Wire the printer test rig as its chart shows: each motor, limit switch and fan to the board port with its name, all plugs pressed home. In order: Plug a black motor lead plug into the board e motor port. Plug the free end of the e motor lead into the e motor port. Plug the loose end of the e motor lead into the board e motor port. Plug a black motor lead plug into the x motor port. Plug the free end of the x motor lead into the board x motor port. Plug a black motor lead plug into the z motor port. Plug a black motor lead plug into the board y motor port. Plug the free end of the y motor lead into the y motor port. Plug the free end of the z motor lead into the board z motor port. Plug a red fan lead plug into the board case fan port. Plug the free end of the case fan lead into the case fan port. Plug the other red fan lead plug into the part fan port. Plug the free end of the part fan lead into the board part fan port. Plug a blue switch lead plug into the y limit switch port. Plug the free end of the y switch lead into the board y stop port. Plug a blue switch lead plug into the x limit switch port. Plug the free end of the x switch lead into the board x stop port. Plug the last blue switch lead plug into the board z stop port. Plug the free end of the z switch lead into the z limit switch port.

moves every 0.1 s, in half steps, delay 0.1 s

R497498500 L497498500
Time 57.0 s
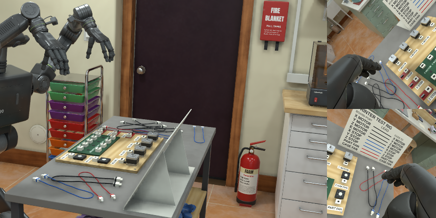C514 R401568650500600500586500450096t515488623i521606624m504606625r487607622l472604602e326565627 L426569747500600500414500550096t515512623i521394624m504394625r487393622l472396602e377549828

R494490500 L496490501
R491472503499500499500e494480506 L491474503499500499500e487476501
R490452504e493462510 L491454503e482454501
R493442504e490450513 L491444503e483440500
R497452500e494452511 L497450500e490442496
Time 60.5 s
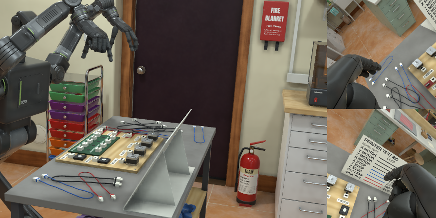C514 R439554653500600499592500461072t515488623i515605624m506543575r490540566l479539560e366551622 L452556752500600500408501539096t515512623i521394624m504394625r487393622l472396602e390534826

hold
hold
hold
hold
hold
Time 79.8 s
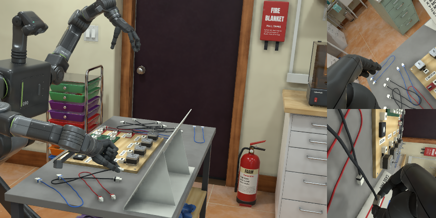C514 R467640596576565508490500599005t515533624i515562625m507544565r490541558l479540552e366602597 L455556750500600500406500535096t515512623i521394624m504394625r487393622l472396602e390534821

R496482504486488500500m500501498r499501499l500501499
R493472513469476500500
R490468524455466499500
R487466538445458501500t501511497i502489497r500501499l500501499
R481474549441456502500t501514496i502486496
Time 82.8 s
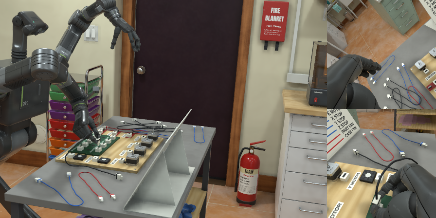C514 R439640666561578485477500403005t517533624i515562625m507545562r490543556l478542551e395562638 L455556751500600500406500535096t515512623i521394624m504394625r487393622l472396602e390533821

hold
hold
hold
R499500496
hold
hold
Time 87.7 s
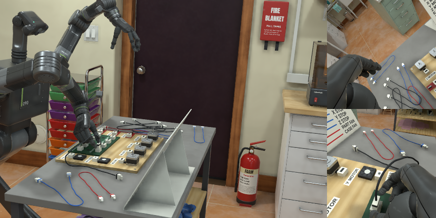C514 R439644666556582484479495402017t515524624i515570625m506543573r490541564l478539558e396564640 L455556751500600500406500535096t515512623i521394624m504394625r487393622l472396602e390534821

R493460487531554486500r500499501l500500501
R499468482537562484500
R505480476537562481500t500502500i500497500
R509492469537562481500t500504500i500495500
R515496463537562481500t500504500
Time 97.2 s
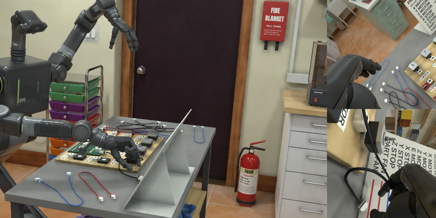C514 R481644612563559450568488572014t515526624i515566625m506543575r490540566l478539559e358610616 L453556749500600500411500547096t515512623i521394624m504394625r487393622l472396602e397533828

hold
Rm500501500
Ri501500500
hold
hold
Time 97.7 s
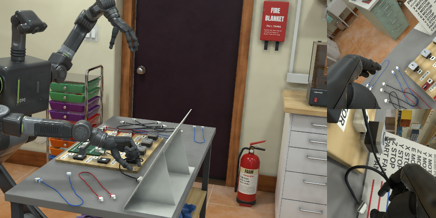C514 R481644612563559450568488572014t515526624i515567625m507544575r490540566l478539559e358610616 L453556749500600500411500547096t515512623i521394624m504394625r487393622l472396602e397533828

hold
Ri499500500
Rm499500500
R499500499
R503508494501498499500i499500500
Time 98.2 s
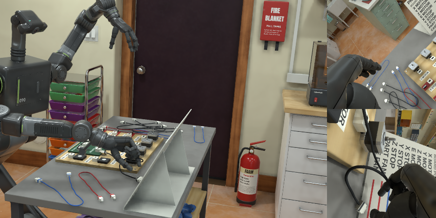C514 R481644612563559450568488572014t515526624i515567625m506544575r490540566l478539559e358610616 L453556749500600500411500547096t515512623i521394624m504394625r487393622l472396602e397533828

R509520486504494496500i499501500
R512530480506492494500
R512536478507490493500
R507532482507490493500m500500499
R502524490506492494500
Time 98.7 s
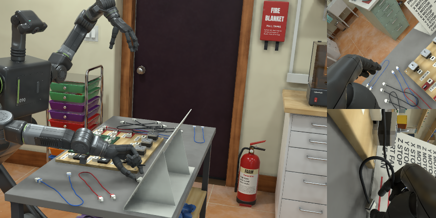C514 R484651608568559457563482575014t515526624i515567625m506544575r490540566l478539559e360617619 L453556749500600500411500547096t515512623i521394624m504394625r487393622l472396602e397533827

R500510497504494496500
hold
Ri500501500m500499500
Rt502502500i500499500
Rt502505500i500495500
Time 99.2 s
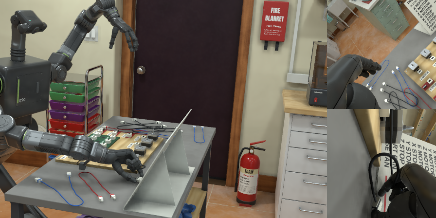C514 R484653608571558461560478577014t513527624i515567625m506544574r490540566l478539559e362622622 L453556750500600500411500547096t515512623i521394624m504394625r487393622l472396602e397533828

hold
Rt502505500i500495500
Rt502504500i500494500
Rt502500500i501494500
Rt503504499i501494498
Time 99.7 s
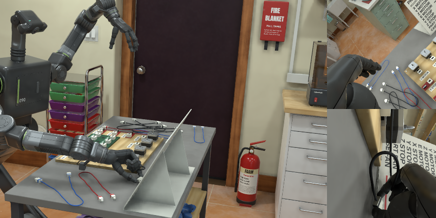C514 R484653608571558460560479577007t513531624i515563626m506543574r490540566l478539559e362622622 L453556749500600500411500547096t515512623i521394624m504394625r487393622l472396602e397533827

Rt503508498i501491497m500500497r500500497l500500498
hold
Rm500500497r500500497l501500497
Rm500500497r500500497
Rm500500497l501501498
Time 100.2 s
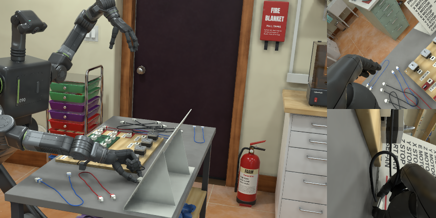C514 R484653608571558461560479577007t512530624i516560625m506543571r490540563l479539557e362622622 L453556749500600500411500547096t515512623i521394624m504394625r487393622l472396602e397533827

hold
Rm500500497r500501498l500501498
hold
R497498500499500499500t504514496i502488496r500501499
R496496501t504522493i503480492m500500499r500501499l500500499
R496490501t505523493i504479492m500501498r500501498l500501498
R497480500t503516496i502486495m500500497
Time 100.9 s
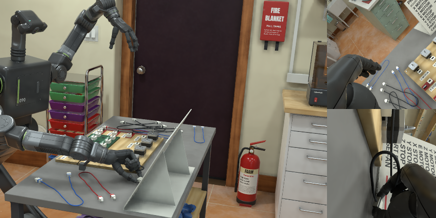C514 R484653608571558460560479577006t513531624i516560625m506544567r490541560l479541554e361622622 L453556749500600500411500547096t515512623i521394624m504394625r487393622l472396602e397533827

R497464500t503513497i502488497m500500497r500501498l500501498
R496444501i501488496m500500497r499501498
R496438501m500501498
R497444500r499501499
R499464501
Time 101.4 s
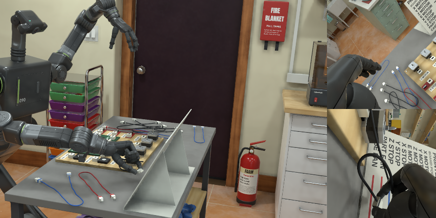C514 R484644608571558460560479577006t513531625i516560626m506545563r490542557l478542551e360617619 L453556750500600500411500547096t515512623i521394624m504394625r487393622l472396602e397533828

hold
hold
R499498499
hold
hold
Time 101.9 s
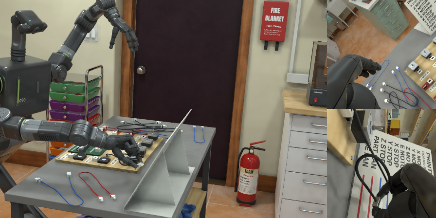C514 R484640608571558460560479577007t513531625i516560626m506545563r489543556l478542551e360614618 L453556749500600500411500547096t515512623i521394624m504394625r487393622l472396602e397533828

hold
hold
hold
R496496501
hold
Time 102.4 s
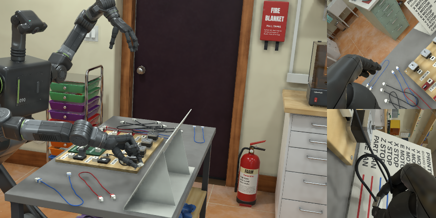C514 R484640608571558460560479577007t513531625i516560626m506545563r489543556l478542551e360614618 L453556749500600500411500547096t515512623i521394624m504394625r487393622l472396602e397533828

hold
hold
R499488501491494506500
R499478504480484511500
R497464511467470518500t503515496i502486496
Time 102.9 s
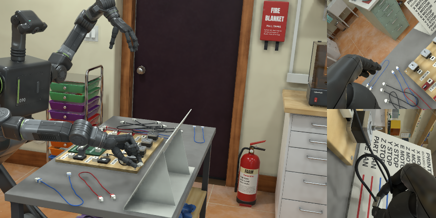C514 R484639608571558460560481578007t513531625i516560626m506545563r489543556l478542551e360613618 L453556749500600500411500547096t515512623i521394624m504394625r487393622l472396602e397533828

R495460518456458523500t503514496i502488496
R493460527449452527500t503515496i502486496
R491468531447452529500t503517495i503484494
R488472537446450530500t503520494i503481493
R488474542444450529500t503522493i503479492
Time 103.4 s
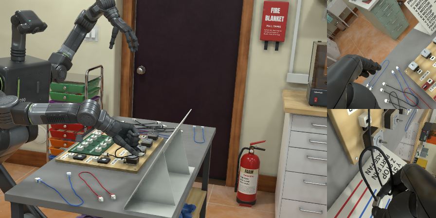C514 R483631613573558463529523593006t514532625i516561626m506545563r489543556l478542551e368601622 L453556749500600500411500547096t515512623i521394624m504394625r487393622l472396602e397533828

R488480545447452526500t504524491i504477490
R488482548447452526500t504527490i505475489
R485486554447452526500
R484488558446454525500
R483492561447454523500
